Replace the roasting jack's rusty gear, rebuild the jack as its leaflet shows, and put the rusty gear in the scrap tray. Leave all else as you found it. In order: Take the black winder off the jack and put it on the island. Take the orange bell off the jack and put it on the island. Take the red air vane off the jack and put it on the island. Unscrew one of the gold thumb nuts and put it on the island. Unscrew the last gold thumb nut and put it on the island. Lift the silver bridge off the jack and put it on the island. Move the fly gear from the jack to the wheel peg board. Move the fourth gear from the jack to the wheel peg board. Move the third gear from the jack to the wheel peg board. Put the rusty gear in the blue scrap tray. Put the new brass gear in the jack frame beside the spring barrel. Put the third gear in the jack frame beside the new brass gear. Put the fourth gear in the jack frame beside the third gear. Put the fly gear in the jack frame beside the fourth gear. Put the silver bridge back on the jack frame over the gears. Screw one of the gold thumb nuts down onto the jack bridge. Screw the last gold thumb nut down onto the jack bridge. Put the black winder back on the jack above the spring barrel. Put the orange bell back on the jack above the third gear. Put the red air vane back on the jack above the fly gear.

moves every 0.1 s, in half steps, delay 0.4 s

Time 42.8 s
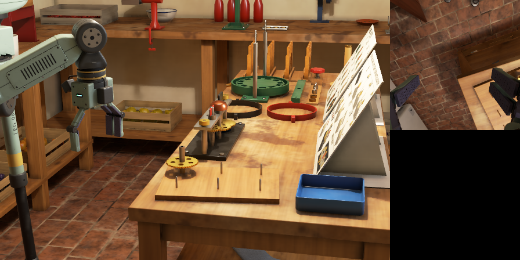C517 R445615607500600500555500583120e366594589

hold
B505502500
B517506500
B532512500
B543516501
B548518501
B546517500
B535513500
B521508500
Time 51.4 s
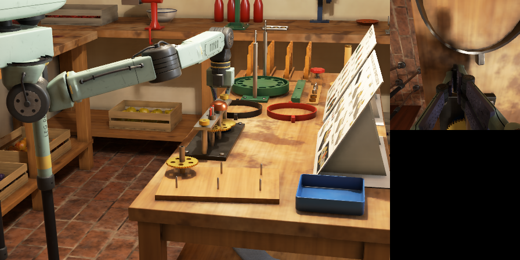C517 R522644770500600500597500477005e479587691

R500494500
R500470500
R500440498500500500540
R500414494500500500540
R499404486500500500540
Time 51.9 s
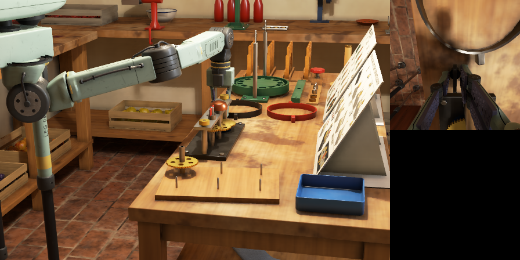C517 R522644770500600500597500477020e479587691

R498402468500500500540
R497408448500500500540
R495426428500500500539
R494440412
R493460402
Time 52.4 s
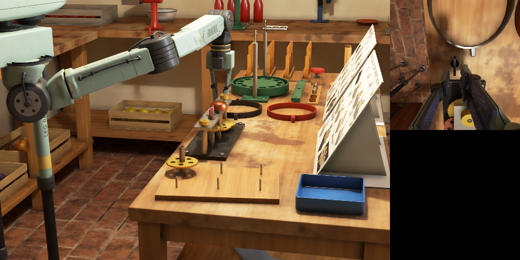C517 R522627769500600500597500477021e477579691

R493478398
R493494392
R493504392
R493516392
R493528398
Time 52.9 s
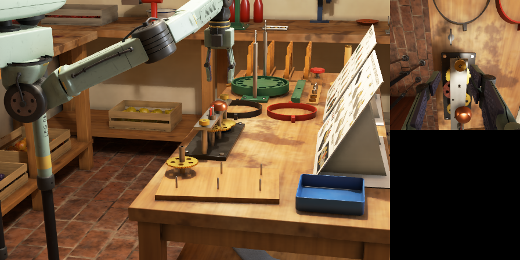C517 R520608749501600501597499477059e475569673

R495540420
R496548446
R498546472
R499538490
R500522498
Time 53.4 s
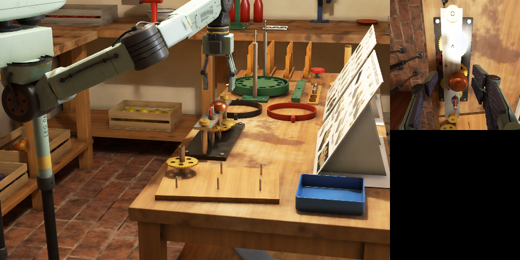C517 R519610720501600501597499477064e471568646

R500506500
hold
hold
R500500500500500500460
R500500500500500500460
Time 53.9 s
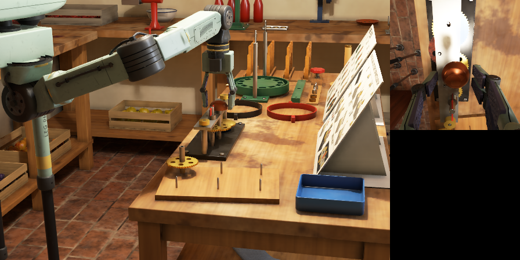C517 R518620713500600500597500477064e470573638

R500500500500500500460
R500500500500500500460
R500500500500500500460
R500500500500500500490
R500500500500500500490
R500500500500500500490
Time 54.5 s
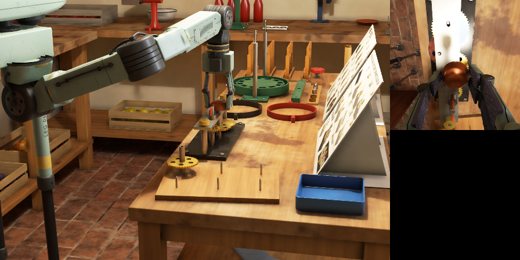C517 R518620713500600500597500477051e470573638

R500488500
R500464500
R516456493
R541480479
R566510464
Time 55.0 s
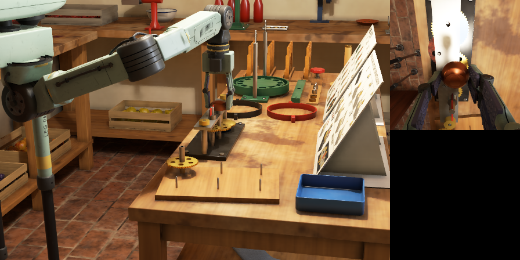C517 R518620713500600500597500477050e470573638

R577528457
R583538456
R583544456
R583548454
R583550454
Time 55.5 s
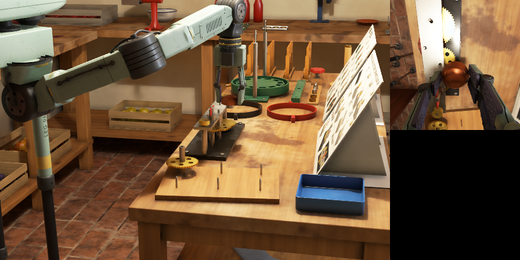C517 R528616707499600501597501477050e470572640

R581554456
R577560459
R562558468
R541554479498500498500
R521544491
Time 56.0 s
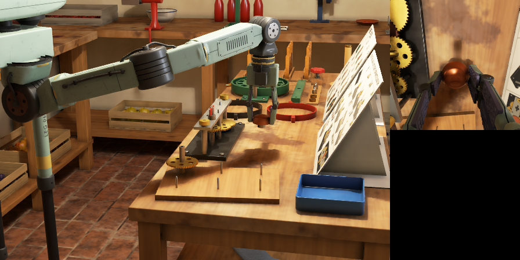C517 R550628696499600501597501477050e475580646

R508532497
R502522500
hold
hold
hold
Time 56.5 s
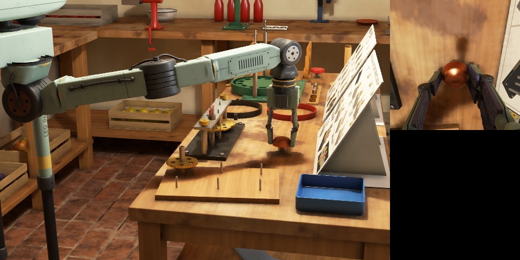C517 R562642689499600500597500477050e480589654

hold
R500502500500500500515
R500502500500500500514
hold
hold
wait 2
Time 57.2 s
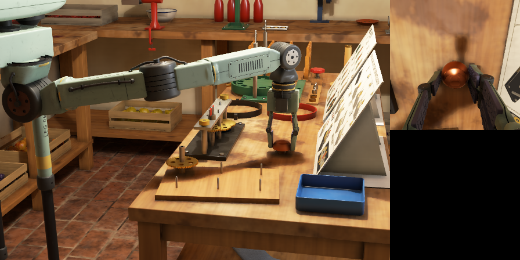C517 R562643690500600500597500477052e480590654

R500486500
R498460500
R482438503500500500460
R456426507
R434424508
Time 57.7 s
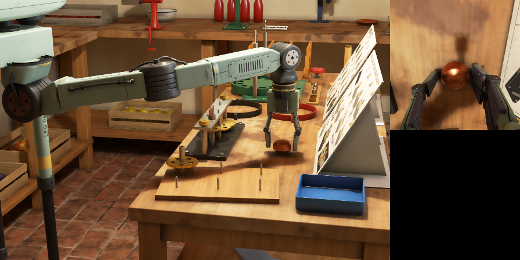C517 R562643689500600500597500477064e480590653

R422424509
R417426512
R413430512
R409434514
R403440515
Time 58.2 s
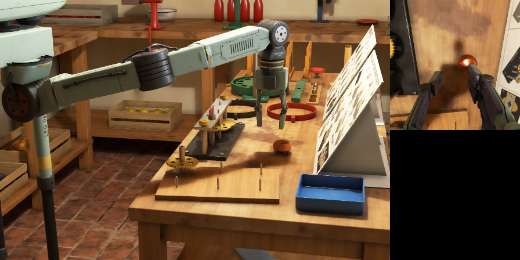C517 R552626691501600500597499477046e476582647

R403454515
R399472515
R419500511
R448530507
R476548504
